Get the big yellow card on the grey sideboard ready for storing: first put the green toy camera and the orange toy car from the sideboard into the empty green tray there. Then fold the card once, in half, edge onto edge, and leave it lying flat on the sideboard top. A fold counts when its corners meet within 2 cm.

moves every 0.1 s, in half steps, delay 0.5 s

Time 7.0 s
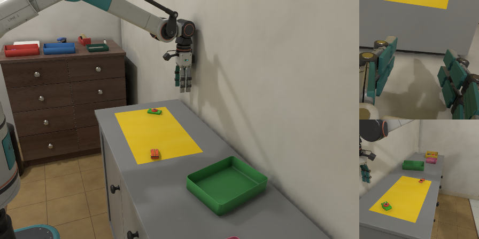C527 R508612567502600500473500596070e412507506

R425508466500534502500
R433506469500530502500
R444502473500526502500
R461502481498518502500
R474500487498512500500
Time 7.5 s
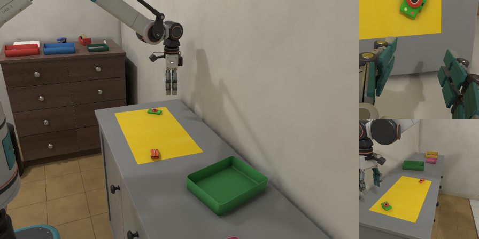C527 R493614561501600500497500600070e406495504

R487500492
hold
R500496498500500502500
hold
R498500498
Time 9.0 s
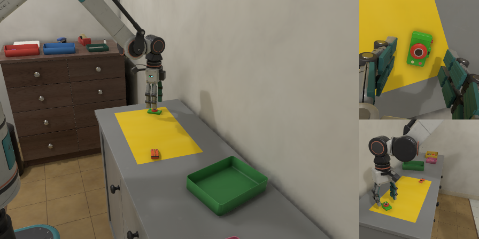C527 R477629554500600500523500597070e402491504

hold
hold
R500496498500500500460
R500496498500500500460
R500498498500500500460
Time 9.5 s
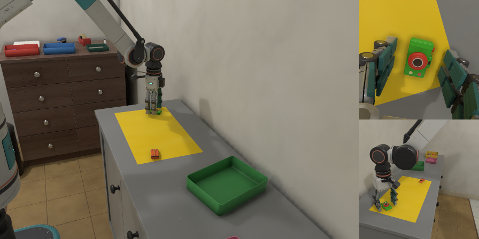C527 R476635554500600500523500597070e405496506

R500498498500500500465
hold
hold
hold
hold
hold
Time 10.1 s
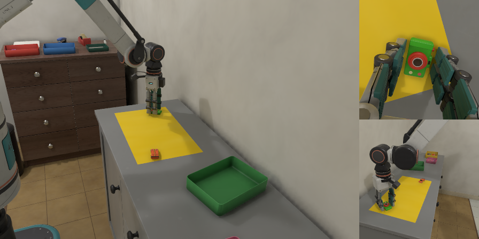C527 R476635554500600500523500597037e405496506

hold
hold
R498498498
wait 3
R500470498
R499438496
R501412490
R505402479502498500500
R516416453502494500500
R528438425500488498500
R536466406500484498500
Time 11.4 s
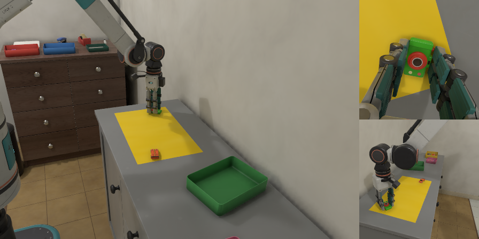C527 R476633555500600499523501597037e404495505

R539488400500482500500
R540496398500482500500
R540498398498482500500
R538496396498482498500
R538496398500480498500
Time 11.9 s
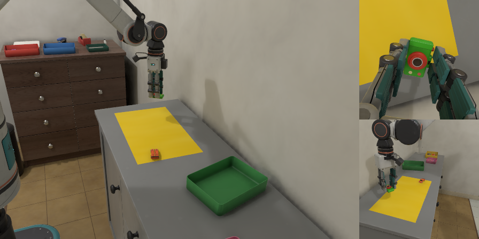C527 R480611545500600500518500598037e398481496

R536498398500480500500
R538498398498482500500
R539498400498482498500
R537496400498482498500
R537496400500482498500
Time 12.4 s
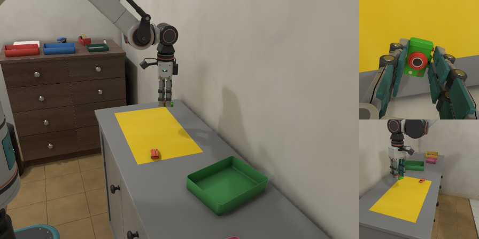C527 R491610517500600500500500600037e402479483

R539498400500482500500
R539498400498482500500
R537496400498480498500
R537496400500480498500
R537498400500482498500
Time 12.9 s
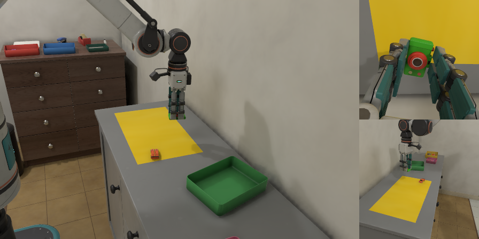C527 R502610489500600500482500598037e407481471

R539498400498482498500
R537496400498482498500
R537496400498482498500
R537498402498482498500
R537508404500482500500
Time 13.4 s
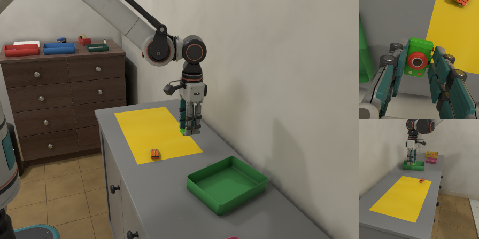C527 R513610461500600501463499593037e412485458

R534524411500482500500
R525552432498488498500
R514574458
R506576483
R501566496
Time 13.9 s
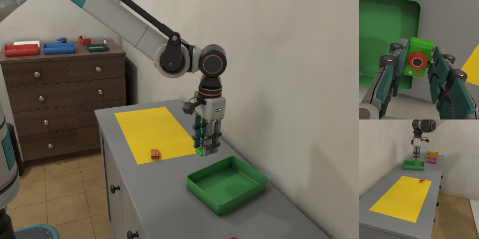C527 R524610433500600500448500585037e418494446

R498546500
R496530503
R498512502
R498502502
hold
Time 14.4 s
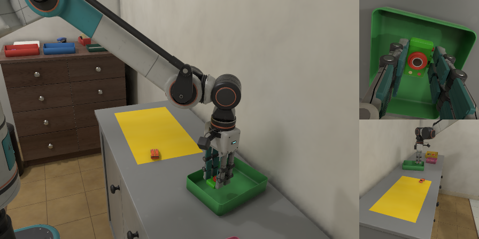C527 R531626417500600500440500580037e425510437

hold
R498496500
hold
R498496502
R496494503
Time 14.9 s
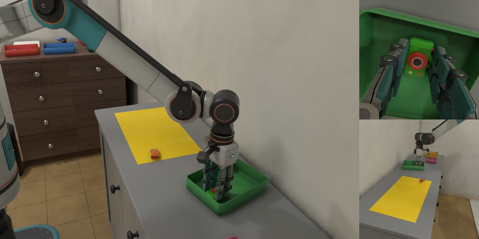C527 R531634417500600500440500580037e428515437

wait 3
R498496502500500500519
hold
hold
R498498500
hold
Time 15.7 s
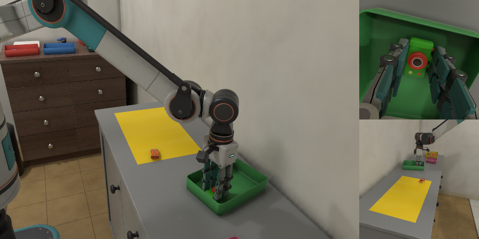C527 R531634417500600500440500580037e427515437

R498496500
hold
hold
hold
R498470500500500500504
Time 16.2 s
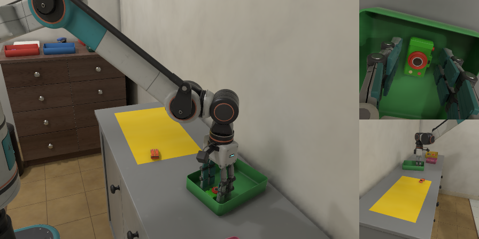C527 R531634417500600500440500580056e427515437

R496440503
R489414508
R482404517500496498500
R465418537500484498500
R445440556500470500500
R433466570500460500500
R427488575500456500500
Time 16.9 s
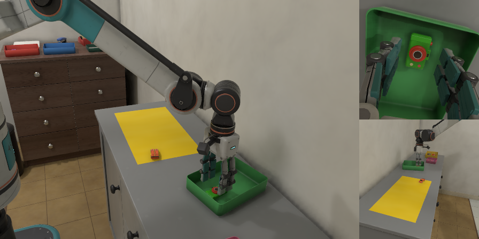C527 R530626417500600500440500580060e426511438

R426500577500452502500
R426504577500452502500
R426504577500452500500
R426504577500452500500
R427504575500454502500
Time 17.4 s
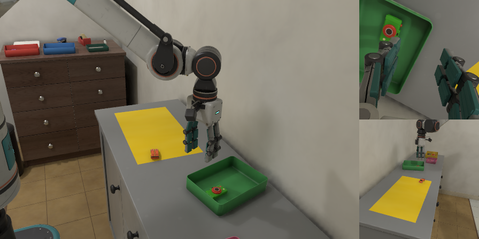C527 R517609431501600500422501563060e415490444

R431504570500456502500
R440502561500460502500
R451502551500468502500
R465502537502478500500
R477500523502486500500
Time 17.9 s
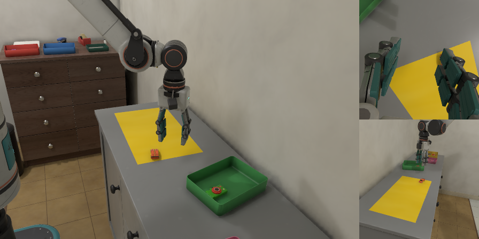C527 R497611452501600500402501522060e406478453

R487498510500492502500
hold
hold
hold
R498520500
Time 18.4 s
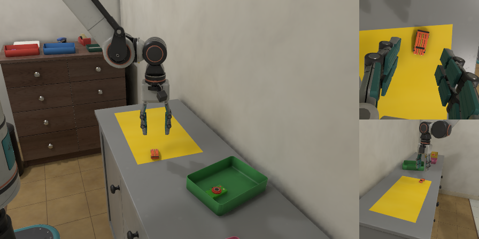C527 R484612466501600500400501492060e400472460

R498544500
R500560498
R497566496
R498560498
R498550498
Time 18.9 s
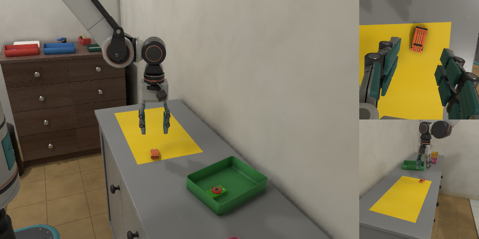C527 R483613466500600500401500489060e399472461

R498536498
R498522500
R498510500
hold
hold
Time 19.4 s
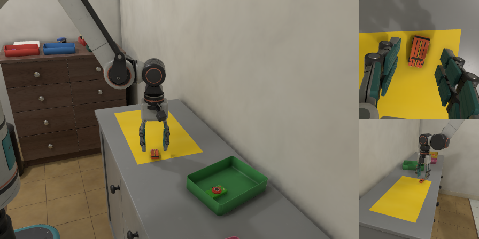C527 R483630466500600500401500489060e409482461

hold
R498496500500502500460
R498496500500502500460
R498498500500500500460
R498498500500498498461
hold
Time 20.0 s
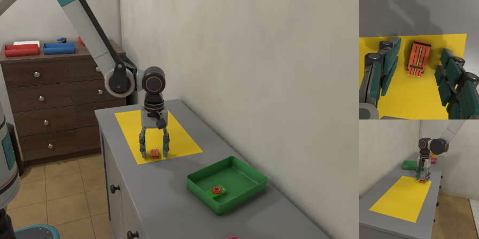C527 R483635466500600500401500489060e413486461

R498498500500500500500
hold
hold
hold
hold
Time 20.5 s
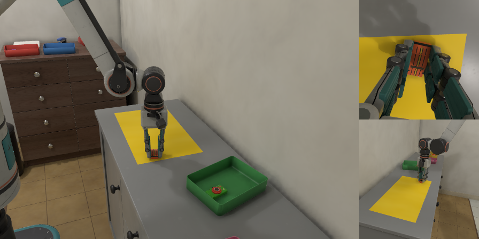C527 R483635466501600500401501489024e413486461

R500498500
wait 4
R498472500
R498442500
R502418498
R511406492500502500500
R533414479500514500500
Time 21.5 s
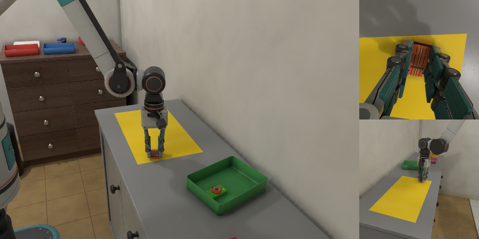C527 R483635466500600500401500489024e413486461

R560434464500528498500
R578464453502538498500
R586486450502544500500
R590496447500546500500
R590496447498548498500
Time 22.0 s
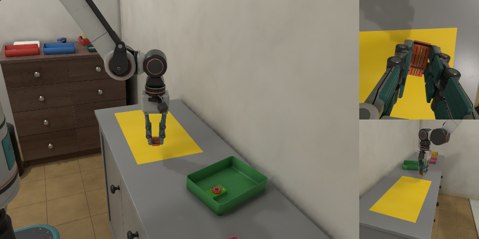C527 R485619465500600500401500490024e404476460

R590496447500548498500
R590498447500548498500
R590498447500548498500
R588500450500548498500
R586512450498548498500
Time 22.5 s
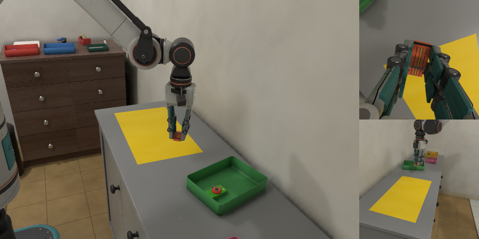C527 R506610453499600501403499525024e409481455

R580530453497544496500
R558558466499526496500
R533578479
R515576492
R502562498
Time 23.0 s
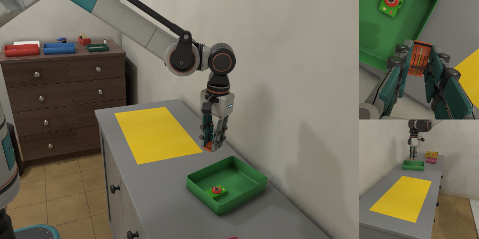C527 R531610439499600501425499566024e422500448

R498544500
R498528500
R498512500
hold
hold
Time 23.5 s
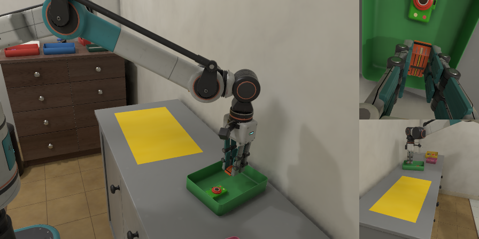C527 R545626431500600500440500580024e431524444

hold
hold
R498496502
hold
hold
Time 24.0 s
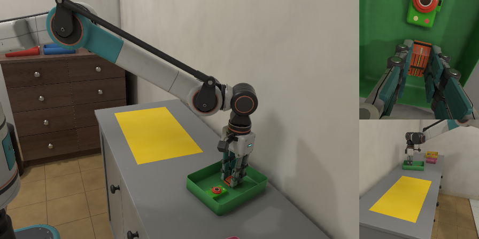C527 R545634431500600500440500580024e433529444

hold
R496496501500500500522
hold
hold
R498496502
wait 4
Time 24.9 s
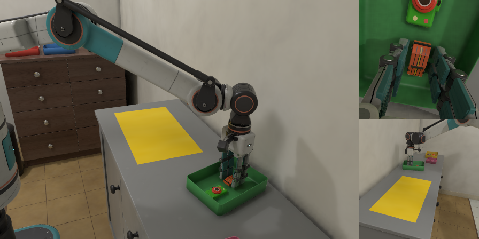C527 R545634431500600500440500580045e433529444

R498468500
R496438501
R489414506
R480406515500502500500
R462416531
R442436546500504500500
R427462558500506500500
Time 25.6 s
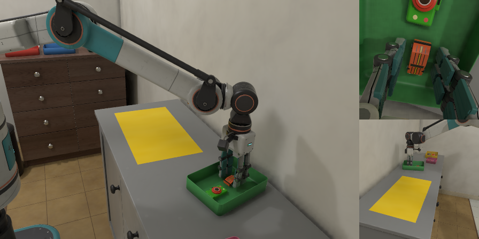C527 R545632431500600500440500580046e432527444

R420484565500508500500
R418496568500508500500
R416500568500506502500
R416500568500506502500
R418500568500508502500
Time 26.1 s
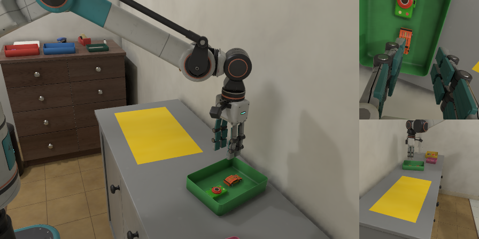C527 R537610437501600500441500581046e424505447

R418500568500508502500
R416502568500508502500
R416502568502508502500
R418500568502506502500
R418500568500506502500
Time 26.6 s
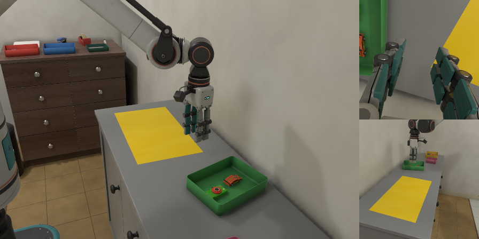C527 R515609455501600500447501585046e413486456

R416500568500508502500
R416500568500508502500
R418502566502506502500
R420502564502506500500
R426500561500508500500
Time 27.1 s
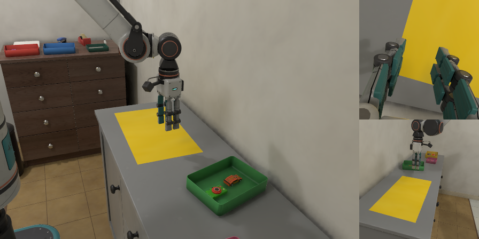C527 R492610474501600500453500588046e402475464

R435500553500506502500
R447500544502504502500
R462500531502504502500
R474498520
R487498508
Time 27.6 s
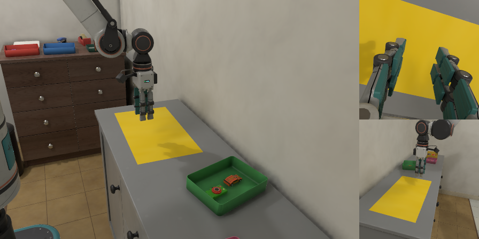C527 R470611492501600500459501591046e392467472

R496498501
hold
hold
hold
hold
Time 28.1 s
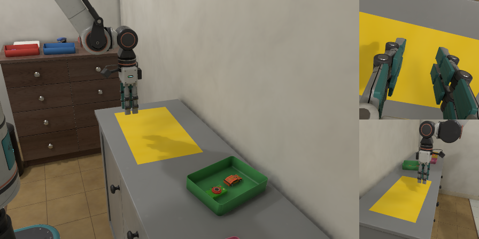C527 R457611503501600500464501593046e386465477

hold
R499498496
hold
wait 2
R498518498500500500540
R498542498500500500540
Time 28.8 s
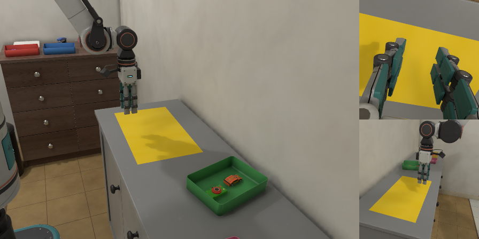C527 R456611503500600500463500593046e386465477

R500558498500500500540
R500564498500500500540
R500566498500500500540
R500564498500500500535
R497556496
R497546496
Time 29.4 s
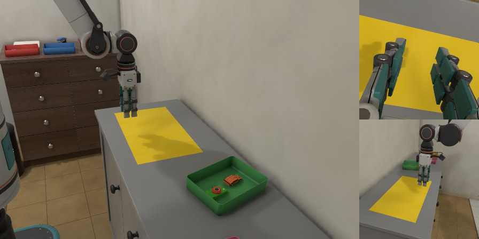C527 R456616503500600500463500593047e390468478

R500532498
R500522500
hold
R498500498
hold
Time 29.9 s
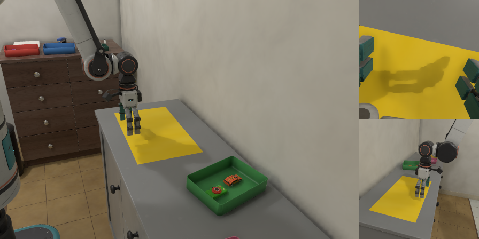C527 R456635503501600500463500593120e403480483

hold
R500498500
R500502500
R498506498
R498506498
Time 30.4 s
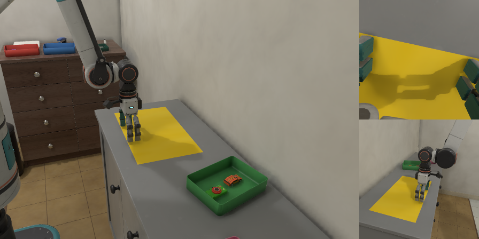C527 R456640503500600500463500593120e407484484

R500504498
R500504500
hold
hold
R500504500500500500490
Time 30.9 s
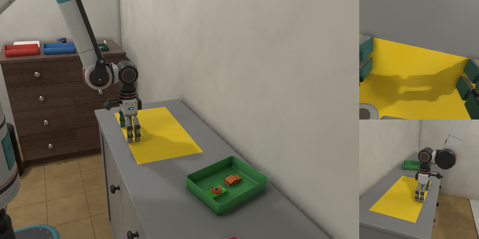C527 R456642503500600500463500593120e407485484

hold
hold
hold
R500508498
R500506498
R500506498502500500493
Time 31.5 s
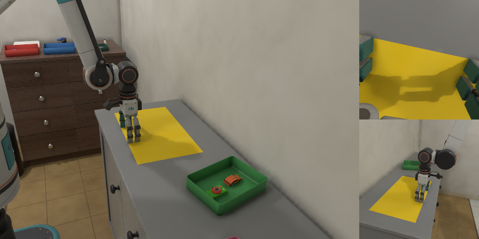C527 R456642503500600499463500593120e408486485

hold
hold
hold
hold
hold
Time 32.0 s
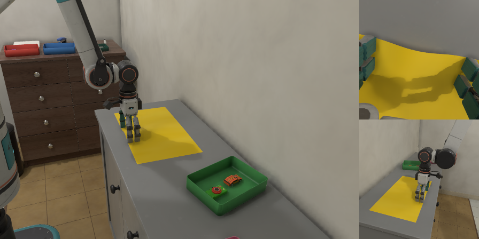C527 R456641503500600500463500593115e407485484

R504486501500500500514
R513464506
R534462515
R558474522
R572488526
R573498528
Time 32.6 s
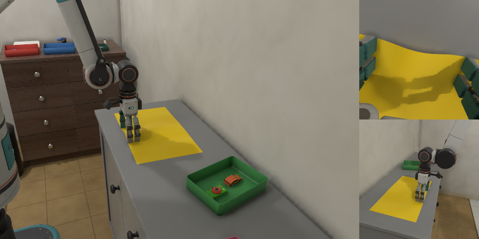C527 R457641503500600500463500593112e407485484

R560510524502500498500
R545520518
R523524509
R506520501
R500510498
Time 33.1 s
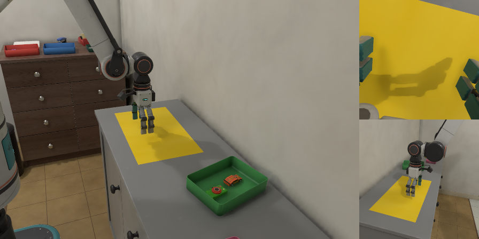C527 R471634508499600499463500593120e406484484

hold
hold
hold
R498498500
R498500500
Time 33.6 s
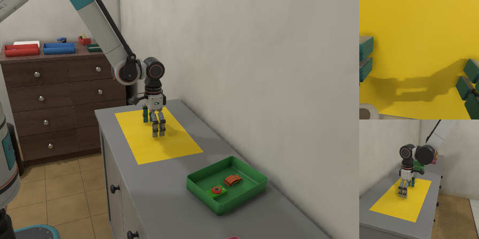C527 R479640512500600500463500593120e412491486

R498504500
R500506498
R500506498
R498504498
R498506500
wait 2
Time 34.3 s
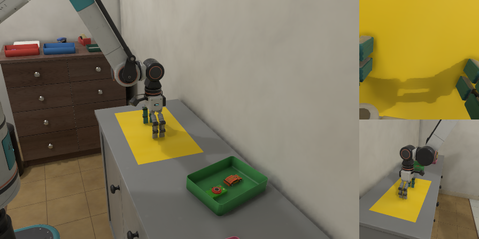C527 R479641512500600500463500593120e412492487

R500504498500500500490
R500502498500500500490
R500502500502500500490
R498506500502500500490
R498506500500500500490
R498504500502500500490
